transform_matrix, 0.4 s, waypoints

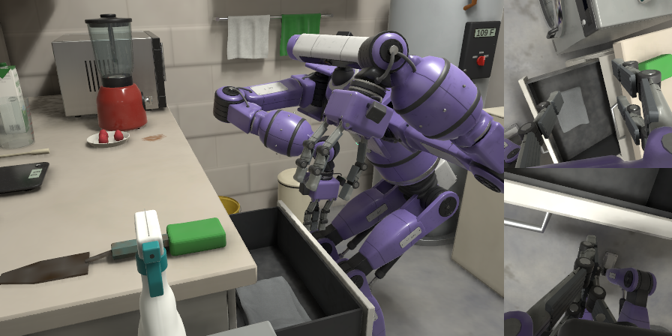R 302 133 686, 11 0 -99, 0 -100 0, 0. L 474 518 1019, 45 12 -89, 90 -5 44, 76. Camera 805 1123 1327, -28 -88 -38, -95 30 -2
right matrix: 0.994 -0.001 0.110 0.302 -0.001 -1.000 -0.002 0.133 0.110 0.001 -0.994 0.686; gripper: 0.000
left matrix: -0.012 0.895 0.445 0.474 0.992 -0.046 0.118 0.518 0.126 0.443 -0.888 1.019; gripper: 0.076

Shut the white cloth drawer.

right matrix: 0.974 -0.001 0.228 0.358 -0.001 -1.000 0.000 0.133 0.228 0.000 -0.974 0.679
left matrix: -0.032 0.895 0.445 0.474 0.990 -0.032 0.137 0.522 0.136 0.445 -0.885 1.028
